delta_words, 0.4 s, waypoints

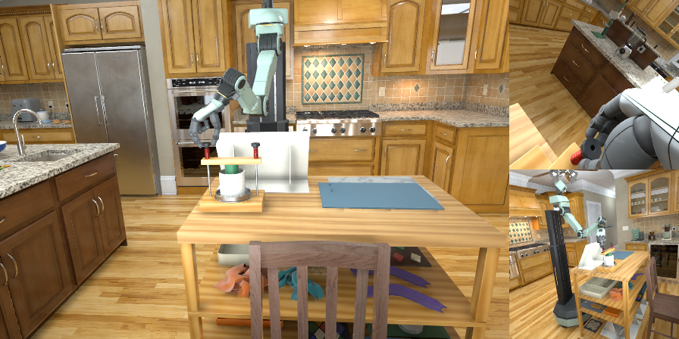R -192 236 1258, 0 100 1, -98 0 -21, 30, tips 20 32 148, 30 82 150, 8 81 149, -13 52 67. Base. Camera 496, -1 27 96, 100 3 0

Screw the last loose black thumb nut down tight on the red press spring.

R left 1 away 1 ccw 37 open 10t500495500i500504500m500506500r500498509 B500500500
